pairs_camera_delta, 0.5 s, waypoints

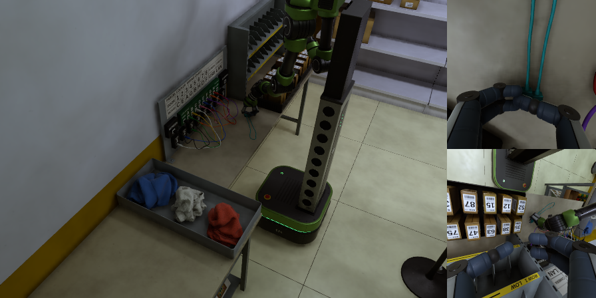R 407 -624 2384, -32 89 32, -21 27 -94, 22, tips 0 -20 130, 12 18 131, -12 19 130. L 172 -223 2469, 1 68 73, -98 13 -11, 0, tips 0 -3 124, 12 -8 129, -12 -8 129. Base. Camera 1490, 1 -74 -67

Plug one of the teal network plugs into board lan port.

R: position x=+0 y=+0 z=+0 rotation rx=+0.2 ry=-0.1 rz=+0.1 grip=-1 thumb thumb_x=+0 thumb_y=+0 thumb_z=+0 index index_x=+0 index_y=+0 index_z=+0 middle middle_x=+0 middle_y=+0 middle_z=+0 | L: position x=+0 y=+0 z=+0 rotation rx=-0.1 ry=-0.2 rz=-0.3 grip=+27 thumb thumb_x=+0 thumb_y=+30 thumb_z=+6 index index_x=+0 index_y=-14 index_z=+2 middle middle_x=+0 middle_y=-14 middle_z=+2 | base forward=+0 left=+0 turn_left=+0.0
